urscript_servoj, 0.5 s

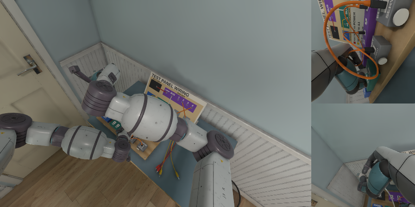R joints 80 17 -63 121 15 -89 127, 662 199 479, 40 75 -53, 88 -47 0, 3, tips 26 40 134, 27 70 137, 9 56 78. L joints 78 37 -107 113 -9 -93 50, 634 150 65, 43 69 -58, -87 49 -7, 1, tips 22 -43 132, 27 -72 135, 8 -56 79. Torso joints 523. Base. Camera 233 -125 910, 60 9 -80, 18 -98 3
servoj([1.3892, 0.2890, -1.0974, 2.1108, 0.2604, -1.5523, 2.2194]) # right
rq_move(249) # right
set_thumb([0.026, 0.040, 0.134]) # right
set_index([0.027, 0.070, 0.137]) # right
set_middle([0.009, 0.056, 0.078]) # right
servoj([1.3537, 0.6451, -1.8607, 1.9736, -0.1588, -1.6148, 0.8682]) # left
rq_move(253) # left
set_thumb([0.022, -0.043, 0.132]) # left
set_index([0.027, -0.072, 0.135]) # left
set_middle([0.008, -0.056, 0.079]) # left
set_torso([0.523])
set_base([0.000, 0.000, 0.0000])

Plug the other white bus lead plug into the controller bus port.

servoj([1.3908, 0.2884, -1.0965, 2.1080, 0.2617, -1.5509, 2.2180]) # right
rq_move(255) # right
set_thumb([0.027, 0.051, 0.129]) # right
set_index([0.029, 0.060, 0.131]) # right
servoj([1.3514, 0.6374, -1.8780, 1.9502, -0.1634, -1.6062, 0.8792]) # left
rq_move(255) # left
set_thumb([0.027, -0.061, 0.124]) # left
set_index([0.031, -0.055, 0.125]) # left
set_base([0.000, 0.000, -0.0003])
